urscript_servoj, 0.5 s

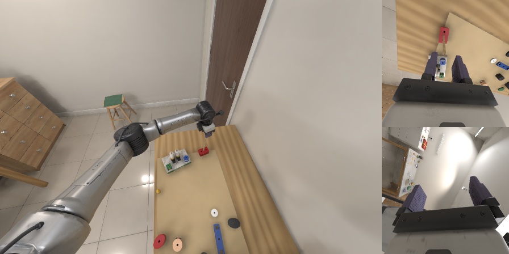R joints 139 6 9 103 143 -54 102, -157 -241 988, -85 49 -20, -41 -35 84, 94. L joints 68 22 -69 69 -113 85 -1, 653 135 256, 10 -10 -99, -68 -73 0, 34. Torso joints 489. Base. Head 25 51. Camera 229 32 832, 57 27 -78, 43 -90 0
servoj([2.4232, 0.1130, 0.1533, 1.7911, 2.5026, -0.9368, 1.7835]) # right
rq_move(0) # right
servoj([1.1845, 0.3886, -1.2104, 1.2024, -1.9730, 1.4852, -0.0142]) # left
rq_move(163) # left
set_torso([0.489])
set_base([0.000, 0.000, 0.0000])
set_head([0.4410, 0.8913])

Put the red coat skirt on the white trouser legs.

servoj([1.1400, 0.3729, -1.2291, 1.1448, -1.9975, 1.4174, -0.0385]) # left
